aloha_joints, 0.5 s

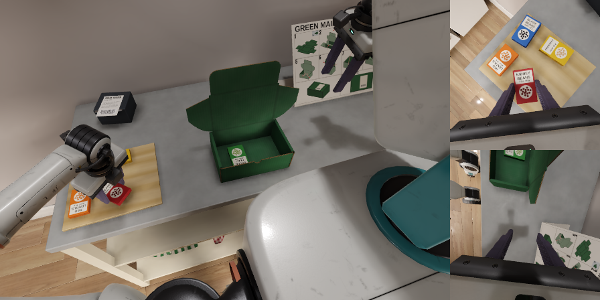R joints 126 48 -113 96 -74 85 -43, 507 -265 228, 17 0 -98, 98 -4 17, 66. L joints 93 77 -101 113 -110 81 88, 440 436 51, 19 22 -96, 76 -65 0, 54. Torso joints 333. Base. Camera 43 195 624, 60 -16 -78, -29 -96 -3
[1.628, 1.346, -1.767, 1.981, -1.918, 1.419, 1.542, 0.42, 2.195, 0.839, -1.966, 1.679, -1.284, 1.491, -0.757, 0.51, 0.333, 0.000, 0.000, 0.000]

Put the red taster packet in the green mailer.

[1.791, 1.161, -1.736, 2.092, -1.769, 1.519, 1.447, 0.38, 2.197, 0.838, -1.965, 1.675, -1.281, 1.494, -0.759, 0.51, 0.331, 0.000, 0.000, 0.000]
